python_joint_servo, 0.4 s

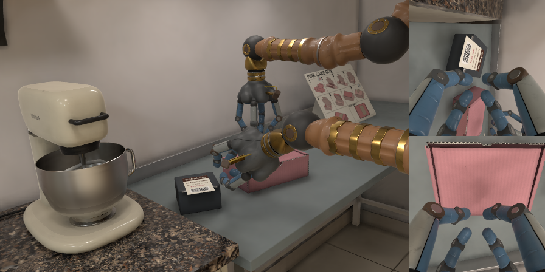R joints -59 48 71 74 -45 -93 -35, 709 20 1004, 1 0 -100, 88 48 0, 39, tips 0 -30 177, 29 0 177, 0 29 177, -28 0 177. L joints -31 -33 29 119 12 -30 -131, 565 324 1002, 86 -6 -50, 40 68 61, 30, tips 0 26 177, 24 0 176, 0 -24 177, -23 0 177. Torso joints 605. Base. Camera -85 955 1351, 73 -63 -27, -67 -74 -8
right.servo_j([-1.028, 0.845, 1.234, 1.288, -0.784, -1.615, -0.611])
right.gripper.move(0.039)
right.move_thumb(0.000, -0.030, 0.177)
right.move_index(0.029, 0.000, 0.177)
right.move_middle(0.000, 0.029, 0.177)
right.move_ring(-0.028, 0.000, 0.177)
left.servo_j([-0.540, -0.575, 0.509, 2.080, 0.205, -0.520, -2.288])
left.gripper.move(0.030)
left.move_thumb(0.000, 0.026, 0.177)
left.move_index(0.024, 0.000, 0.176)
left.move_middle(0.000, -0.024, 0.177)
left.move_ring(-0.023, 0.000, 0.177)
torso.move(0.605)
base.move(0.000, 0.000, 0.000)

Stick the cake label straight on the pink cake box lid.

right.servo_j([-1.015, 0.850, 1.228, 1.274, -0.789, -1.615, -0.611])
right.move_thumb(0.000, -0.032, 0.179)
right.move_index(0.032, 0.000, 0.179)
right.move_middle(0.000, 0.032, 0.178)
right.move_ring(-0.031, 0.000, 0.179)
left.servo_j([-0.422, -0.549, 0.430, 1.868, 0.120, -0.172, -2.252])
left.gripper.move(0.036)
left.move_thumb(0.000, 0.028, 0.179)
left.move_index(0.028, 0.000, 0.179)
left.move_middle(0.000, -0.028, 0.179)
left.move_ring(-0.028, 0.000, 0.180)
